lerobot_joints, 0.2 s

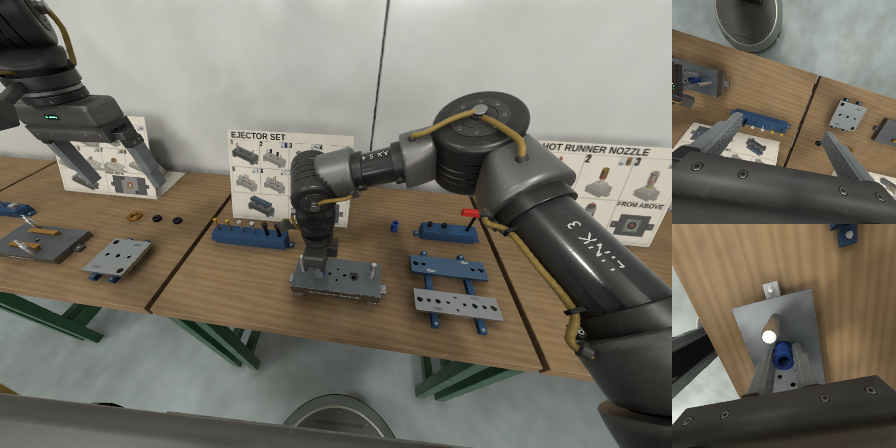R joints 103 -13 -110 88 -68 13 -76, 451 76 75, 0 0 -100, 100 -6 0, 24. L joints -15 142 28 112 -69 47 142, 419 395 362, 0 0 -100, 0 100 0, 110. Torso joints 731. Base. Camera 130 7 578, 69 6 -72, 9 -100 0
{"right_j1.pos": 102.8, "right_j2.pos": -12.7, "right_j3.pos": -109.7, "right_j4.pos": 88.0, "right_j5.pos": -67.7, "right_j6.pos": 13.2, "right_j7.pos": -75.6, "right_grip.pos": 22, "left_j1.pos": -15.0, "left_j2.pos": 142.3, "left_j3.pos": 28.0, "left_j4.pos": 112.2, "left_j5.pos": -69.2, "left_j6.pos": 46.6, "left_j7.pos": 141.8, "left_grip.pos": 100, "t1.pos": 731.3, "forward.pos": 0.0, "left.pos": 0.0, "turn_left.pos": 0.0}

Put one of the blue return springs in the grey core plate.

{"right_j1.pos": 102.8, "right_j2.pos": -12.7, "right_j3.pos": -109.7, "right_j4.pos": 87.9, "right_j5.pos": -67.7, "right_j6.pos": 13.3, "right_j7.pos": -75.7, "right_grip.pos": 20, "left_j1.pos": -15.0, "left_j2.pos": 142.3, "left_j3.pos": 28.0, "left_j4.pos": 112.1, "left_j5.pos": -69.3, "left_j6.pos": 46.6, "left_j7.pos": 141.8, "left_grip.pos": 100, "t1.pos": 731.1, "forward.pos": 0.0, "left.pos": 0.0, "turn_left.pos": 0.0}
